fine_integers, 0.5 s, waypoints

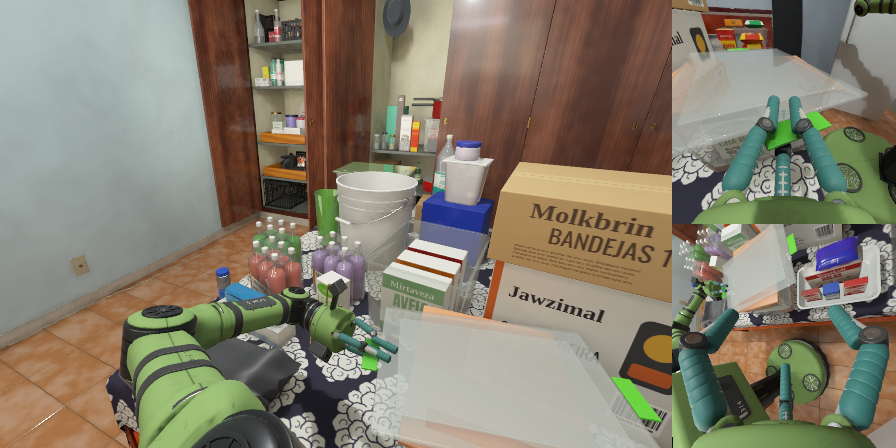R 449 -52 444, 21 73 -65, 93 -36 -10, 102. L 304 443 218, 53 -85 1, -74 -46 49, 14. Camera 82 88 627, 32 87 -37, 94 -34 0
44855,-5238,44425,-20521,-13341,-8545,10194,30418,44278,21761,16586,-4240,12454,1404

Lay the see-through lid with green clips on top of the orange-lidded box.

44832,-5264,44436,-20522,-13339,-8548,10200,28681,46868,21628,16559,-4053,12420,5580
